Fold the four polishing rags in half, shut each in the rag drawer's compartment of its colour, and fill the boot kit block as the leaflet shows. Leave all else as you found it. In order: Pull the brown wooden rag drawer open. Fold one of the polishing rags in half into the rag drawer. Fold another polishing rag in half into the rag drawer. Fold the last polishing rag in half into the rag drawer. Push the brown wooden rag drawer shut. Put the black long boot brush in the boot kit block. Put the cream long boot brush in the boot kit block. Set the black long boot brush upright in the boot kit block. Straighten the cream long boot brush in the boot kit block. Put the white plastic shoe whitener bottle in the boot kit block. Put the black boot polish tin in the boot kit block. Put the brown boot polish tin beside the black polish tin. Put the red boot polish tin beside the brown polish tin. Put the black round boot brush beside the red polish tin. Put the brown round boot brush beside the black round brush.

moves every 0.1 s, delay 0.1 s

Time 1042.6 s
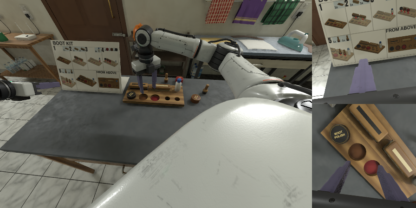C548 R496600364499600500584501555069e570543339 L378583360509554584599500489000e393555232 E460549

R544500496
R544499496
R544499496
R544500497
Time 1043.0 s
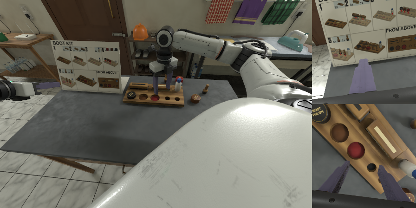C548 R516600362499600500584500555073e587541332 L378583360509554584599500489000e393555232 E460549

R544500498
R544500499
R544500500500500500504
R544500500
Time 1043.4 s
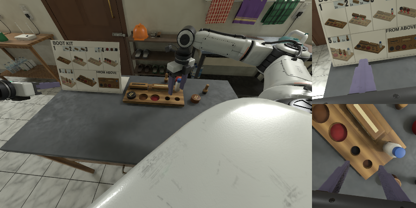C548 R536600360500600500584500555073e602537321 L378583360509554584599500489000e393555232 E460549

R542502501
R540505501
R535510501500500499497
R530515501
